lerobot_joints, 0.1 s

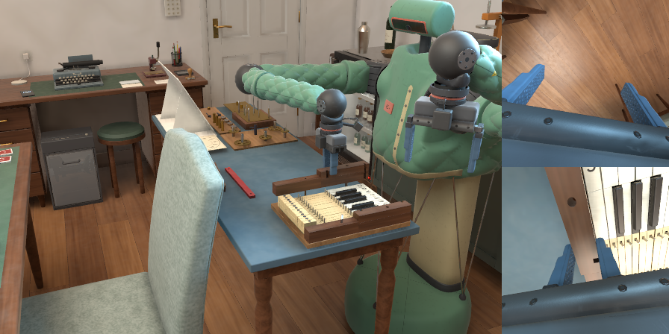R joints 94 8 -86 111 -85 91 -77, 544 224 928, 0 3 -100, 0 100 3, 31. L joints 149 82 -122 91 98 -116 48, 598 752 1165, 0 0 -100, -64 77 0, 110. Torso joints 523. Camera 1269 1499 1557, -31 -86 -39, -94 35 -2
{"right_j1.pos": 94.3, "right_j2.pos": 8.2, "right_j3.pos": -86.2, "right_j4.pos": 110.7, "right_j5.pos": -85.3, "right_j6.pos": 90.6, "right_j7.pos": -77.5, "right_grip.pos": 28, "left_j1.pos": 149.1, "left_j2.pos": 82.1, "left_j3.pos": -121.8, "left_j4.pos": 90.9, "left_j5.pos": 97.5, "left_j6.pos": -116.1, "left_j7.pos": 48.3, "left_grip.pos": 100, "t1.pos": 522.7}

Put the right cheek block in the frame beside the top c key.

{"right_j1.pos": 94.5, "right_j2.pos": 7.4, "right_j3.pos": -87.0, "right_j4.pos": 110.0, "right_j5.pos": -85.0, "right_j6.pos": 91.6, "right_j7.pos": -77.3, "right_grip.pos": 0, "left_j1.pos": 149.1, "left_j2.pos": 82.1, "left_j3.pos": -121.8, "left_j4.pos": 90.9, "left_j5.pos": 97.5, "left_j6.pos": -116.1, "left_j7.pos": 48.3, "left_grip.pos": 100, "t1.pos": 522.8}
